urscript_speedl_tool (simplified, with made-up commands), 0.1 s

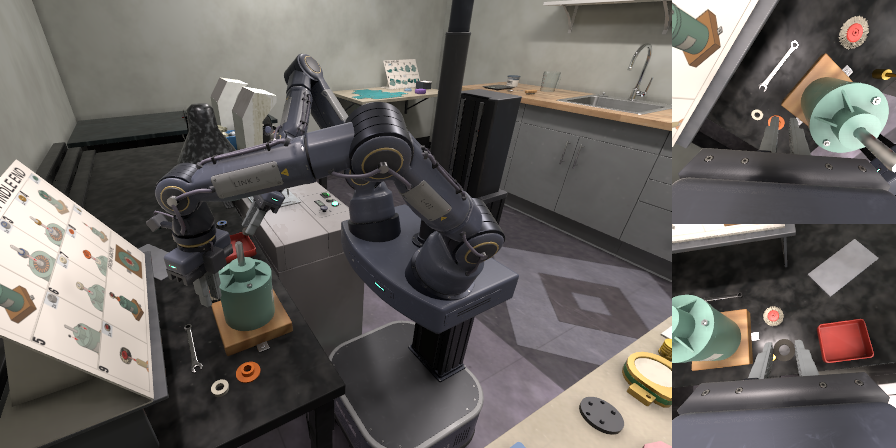R -226 448 779, -50 83 -25, -43 0 90, 31. L -242 446 510, 0 100 1, 46 -1 89, 14. Base. Camera 1366, 0 49 87, 100 0 0

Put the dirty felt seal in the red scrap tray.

right: speedl(in_tool([-0.057, 0.186, 0.122, 0.04, -0.07, -0.17]), a=5)
right: rq_move(255)
left: speedl(in_tool([0.082, 0.087, -0.086, -0.01, -0.01, 0.71]), a=5)
left: rq_move(222)
set_base([0.000, 0.000, 0.00])
